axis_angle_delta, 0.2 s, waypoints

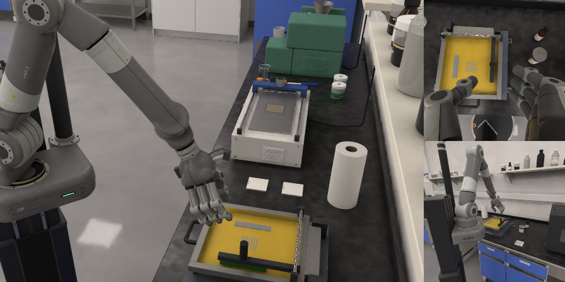R 394 440 295, 34 34 -88, 70 -71 0, 71, tips 0 -48 176, 30 47 178, 0 46 178, -30 46 178. Camera 1235 -118 1083, -73 46 -50, 53 85 1

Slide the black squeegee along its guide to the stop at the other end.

done
